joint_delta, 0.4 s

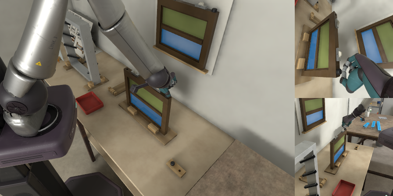R joints 4 36 10 113 -88 -28 9, 536 141 295, 43 -2 -90, 13 99 4, 0, tips 18 40 105, 20 50 106, 7 45 64, -10 42 57, -22 41 52. Torso joints 821. Camera 316 -446 845, 15 72 -68, 98 -20 0

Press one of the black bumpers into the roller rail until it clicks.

R502523503499536502455519t499484502i497520502m500499510r500498508l501498508
